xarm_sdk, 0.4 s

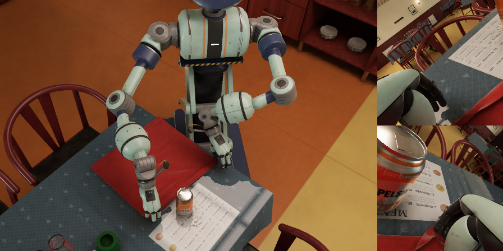R 719 -306 19, -5 -11 -99, 98 18 -7, 31, tips 15 24 124, 24 69 125, 6 69 126, -10 40 66. L 519 -16 20, 13 7 -99, -86 -50 -15, 31, tips 15 -24 125, 24 -70 126, 7 -70 125, -10 -40 66. Camera 1411 -251 1384, -63 7 -78, 10 99 1
right.set_servo_cartesian([719.2, -305.7, 19.4, -176.1, 5.4, 100.6])
right.set_gripper_position(271)
right.move_thumb(14.8, 23.8, 124.1)
right.move_index(23.7, 69.4, 125.5)
right.move_middle(6.2, 69.5, 125.5)
right.move_ring(-9.9, 40.2, 66.1)
left.set_servo_cartesian([519.1, -16.3, 20.0, -171.6, -0.5, -59.9])
left.set_gripper_position(273)
left.move_thumb(15.0, -23.8, 124.7)
left.move_index(23.5, -69.8, 125.7)
left.move_middle(6.5, -69.5, 125.4)
left.move_ring(-9.9, -40.0, 66.3)

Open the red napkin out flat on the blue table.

right.set_gripper_position(275)
right.move_thumb(14.9, 23.6, 123.7)
right.move_index(23.7, 69.2, 125.4)
right.move_middle(6.3, 69.7, 125.2)
right.move_ring(-9.9, 40.0, 66.2)
left.set_servo_cartesian([520.7, -15.1, 16.1, -171.6, -0.5, -59.9])
left.set_gripper_position(274)
left.move_thumb(14.9, -23.9, 124.7)
left.move_index(23.9, -69.6, 125.7)
left.move_middle(6.3, -68.8, 125.3)
left.move_ring(-10.0, -40.2, 65.6)
